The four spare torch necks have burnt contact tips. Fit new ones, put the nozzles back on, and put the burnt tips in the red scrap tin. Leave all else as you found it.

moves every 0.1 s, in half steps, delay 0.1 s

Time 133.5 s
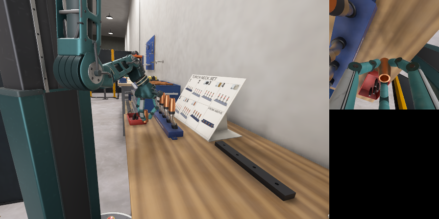C515 R480550414501600501405501470023t500482652i517510652m481511652e447503346

R494420573498498501500t500529482i466481474m535480473
R501426581
R507430584500498500500
R514434587
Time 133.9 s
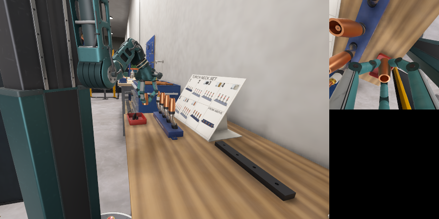C515 R478533429500600500405500469023t500482652i517510651m482511652e451503364

R523440586500498500500
R533444587500498500500
R539454586501498502500
R546464582501498502500
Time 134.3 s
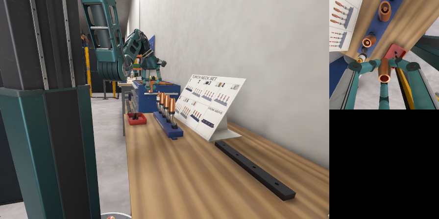C515 R483520447500600500405500468023t500482652i517510651m482511652e456498387

R544484567
R537504548502498499500
R521522525
R510530508
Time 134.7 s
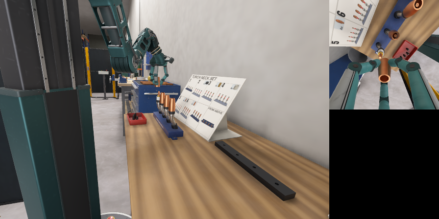C515 R492517461499600499406499466023t500482652i517510651m482511652e461492400

R501522502
hold
R500500500
hold
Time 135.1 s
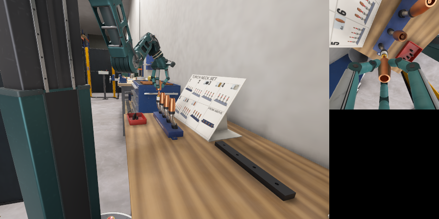C515 R493521463500600500406500466023t500482652i517510651m482511652e461492399

hold
R500508500
R502520499
R502532499
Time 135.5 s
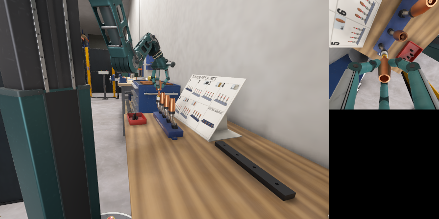C515 R493521463500600500406500466023t500482652i517510651m482511652e461492399

R500538500
R500538500
R499536498
R500532500
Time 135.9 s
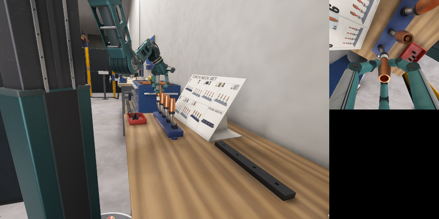C515 R493529463500600500406500466023t500482652i517510651m482511652e461493397

R499528498
R499526498
R500526500
R500526500
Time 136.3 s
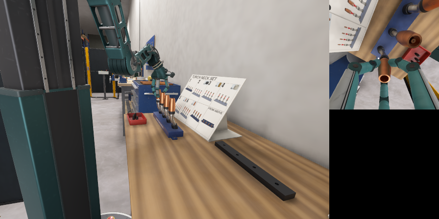C515 R494535463500600501406500466023t500482652i517510651m482511651e460494395

R500526500
R500520500
R500518500
R500506500
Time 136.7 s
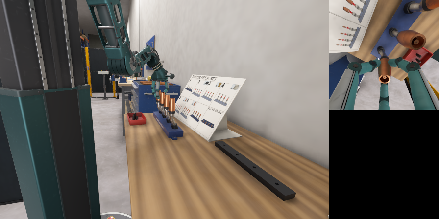C515 R494536463501600501406501466023t500482651i517510651m482511651e460494395

R500496500
R500496500
R500496500
hold
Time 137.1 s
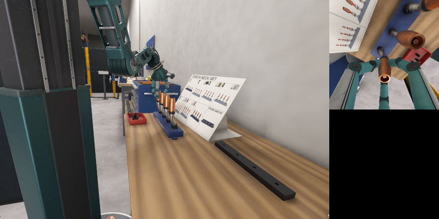C515 R494536463500600500406500466023t500482652i517510651m482511651e460495395

hold
R500498500500498500500t500515493i481489490m519489490
Rt500500499i499500500m501500500
R500500500500498500500t500499500i501500500m499500500
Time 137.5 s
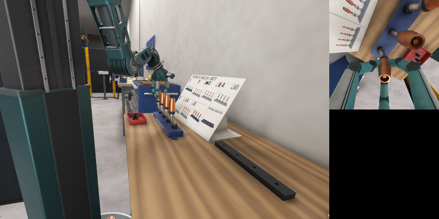C515 R493536463500600500406500466023t500482652i517510652m482511651e460495395

R500500500500496500500t500499500m499501500
R500502500t500499499i501501499m499501499
R500498500500496500500t500498499i501501499m499501499
R500480500t500490500i508504500m492504500
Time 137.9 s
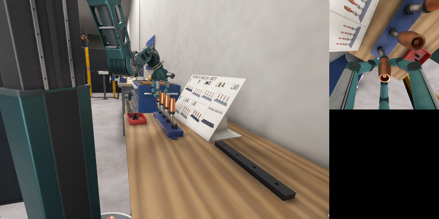C515 R493536463500600500407500464028t500479652i520511652m479512652e460495394

R499458498t500484501i513508501m487507501
R497434499500496500500t500481501i516509501m484509501
R492420498500492500500t500482500i516509500m483510500
R472416491498484501500t500485500i513508500m487508500
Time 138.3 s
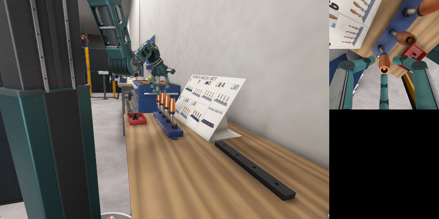C515 R493530463500600501407500462049t500467652i528516652m471517652e461494396

R450422485498478501500m492504500
R432434479500476500500
R426446476500476500500
R437462479497482499500
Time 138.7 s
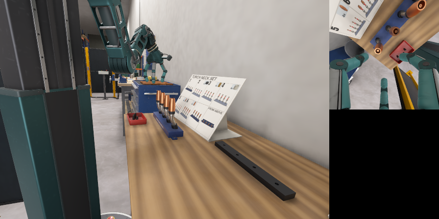C515 R484511460500600501414501449084t500450652i543525652m457525652e458493398

R457476486498490501500
R478488494498496501500
hold
hold
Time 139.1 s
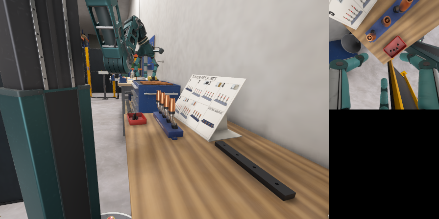C515 R474505457501600501419501442084t500449652i544525652m456525652e455493399

hold
hold
hold
hold
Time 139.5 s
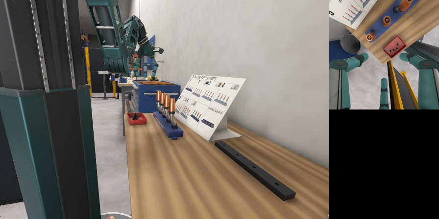C515 R474505457500600500419500442084t500449652i544525652m456525652e455493399

hold
hold
hold
hold
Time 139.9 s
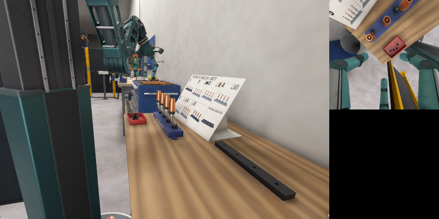C515 R474505457500600500419500442084t500449652i544525652m456525652e455493399

hold
hold
hold
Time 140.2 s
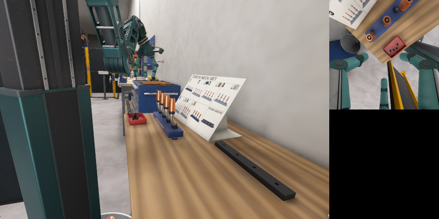C515 R474505457500600500419500442084t500449652i544525652m456525652e455493399

hold
hold
R500500500
done
